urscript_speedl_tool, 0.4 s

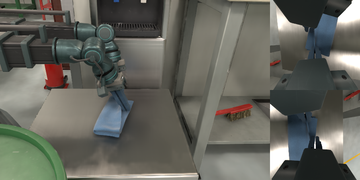R -19 439 606, 38 91 15, 91 -35 -21, 4. L -38 442 677, 24 93 -29, -97 22 -8, 3. Camera 909, 2 52 85, 100 -3 0

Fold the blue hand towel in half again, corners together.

speedl(in_tool([-0.006, -0.005, 0.025, 0.36, -0.08, 0.03]), a=5) # right
rq_move(233) # right
speedl(in_tool([0.000, 0.000, 0.000, 0.00, 0.00, 0.00]), a=5) # left
rq_move(238) # left
